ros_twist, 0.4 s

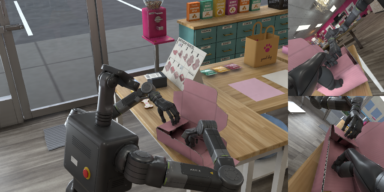R 519 -55 776, 4 11 -99, 29 95 12, 0, tips 12 49 121, 21 47 124, 4 51 124, -12 51 121, -28 53 109. L 530 100 843, 0 -43 -91, 0 91 -43, 54, tips 15 -15 124, 21 -83 125, 4 -85 125, -12 -85 121, -27 -84 111. Base. Camera -463 -968 1738, 55 70 -45, 77 -64 -5

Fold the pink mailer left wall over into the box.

right_twist: {linear: {x: -0.002, y: 0.000, z: 0.001}, angular: {x: 0.00, y: 0.00, z: 0.00}}
right_gripper: {position: 0.000}
right_thumb: {thumb_x: 0.000, thumb_y: 0.000, thumb_z: 0.000}
right_index: {index_x: 0.000, index_y: 0.000, index_z: 0.000}
right_middle: {middle_x: 0.000, middle_y: 0.000, middle_z: 0.000}
right_ring: {ring_x: 0.000, ring_y: 0.000, ring_z: 0.000}
right_little: {little_x: 0.000, little_y: 0.000, little_z: 0.000}
left_twist: {linear: {x: 0.001, y: -0.001, z: -0.044}, angular: {x: 0.48, y: 0.00, z: 0.00}}
left_gripper: {position: 0.053}
left_thumb: {thumb_x: -0.001, thumb_y: 0.043, thumb_z: 0.007}
left_index: {index_x: 0.000, index_y: -0.019, index_z: 0.001}
left_middle: {middle_x: -0.001, middle_y: -0.009, middle_z: 0.003}
left_ring: {ring_x: 0.000, ring_y: 0.012, ring_z: 0.000}
left_little: {little_x: 0.002, little_y: 0.010, little_z: -0.001}
cmd_vel: {linear: {x: 0.000, y: 0.001}, angular: {z: 0.000}}
